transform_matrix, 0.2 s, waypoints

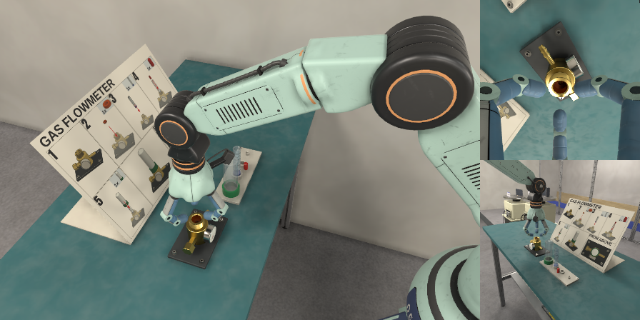R 519 -170 91, 1 0 -100, -14 99 0, 40, tips 0 -28 133, 24 14 132, -24 14 133. Camera 431 303 704, -1 -72 -69, -100 1 0
matrix: -0.991 -0.137 0.007 0.519 -0.137 0.991 -0.002 -0.170 -0.007 -0.003 -1.000 0.091; gripper: 0.040; thumb: 0.000 -0.028 0.133; index: 0.024 0.014 0.132; middle: -0.024 0.014 0.133

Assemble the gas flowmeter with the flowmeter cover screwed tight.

matrix: -0.991 -0.137 0.007 0.519 -0.137 0.991 -0.002 -0.170 -0.007 -0.003 -1.000 0.095; thumb: 0.000 -0.027 0.133; index: 0.025 0.014 0.133
